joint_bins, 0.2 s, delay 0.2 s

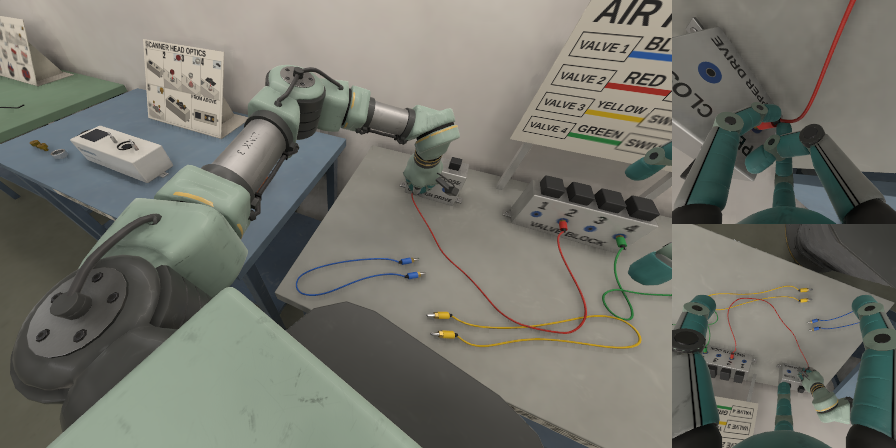R joints 123 30 -76 106 -106 140 122, 364 -121 385, 0 0 -100, 0 100 0, 142, tips 0 -82 147, 71 41 147, -71 41 147. L joints 96 26 -110 80 -123 78 -132, 655 177 60, 34 7 -94, -92 -19 -35, 20, tips 0 -28 101, 11 -6 145, -12 -7 146. Torso joints 305. Base. Head 36 49. Camera 90 47 536, 52 39 -76, 59 -80 0

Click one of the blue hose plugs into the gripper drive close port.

128 128 128 128 128 128 128 255 128 128 128 128 128 128 128 128 128 128 128 128 128 128 128 128 53 128 128 128 127 128 129 128 128 129 128 128 128 128 128 128
